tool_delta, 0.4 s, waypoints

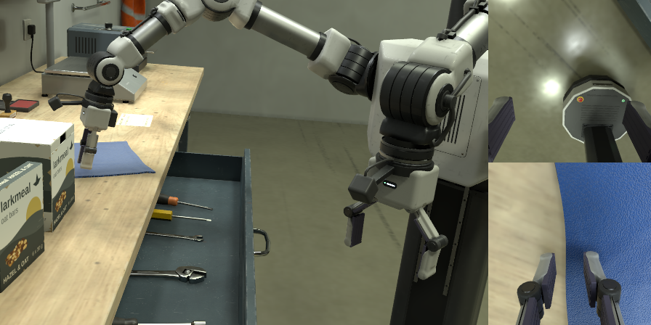R -333 453 1303, -19 98 -9, -41 0 91, 27. L 213 342 684, 0 100 0, -71 0 71, 96. Camera 650, 3 31 95, 100 -8 0

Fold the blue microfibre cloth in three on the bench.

R484500519500500500500 L500500500500500500500
